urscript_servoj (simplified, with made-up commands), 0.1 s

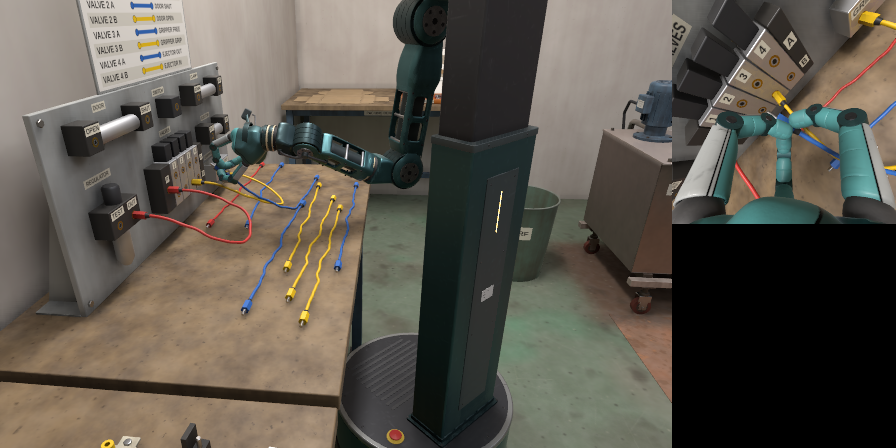R joints -72 0 119 130 36 27, 341 416 948, 67 46 -58, -28 -56 -78, 5, tips 0 1 129, 13 8 138, -14 8 138. Torso joints 636. Base. Camera -690 864 1290, 71 -56 -42, -62 -78 -2
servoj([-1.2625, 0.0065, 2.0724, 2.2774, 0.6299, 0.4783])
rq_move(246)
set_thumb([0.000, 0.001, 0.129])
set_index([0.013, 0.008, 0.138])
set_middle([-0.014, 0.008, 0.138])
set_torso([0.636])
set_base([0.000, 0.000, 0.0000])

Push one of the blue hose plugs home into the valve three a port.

servoj([-1.3008, -0.1101, 2.0822, 2.0693, 0.5078, 0.7040])
rq_move(255)
set_thumb([0.000, 0.000, 0.132])
set_index([0.002, 0.002, 0.129])
set_middle([-0.004, 0.002, 0.129])
set_base([0.000, 0.000, -0.0004])
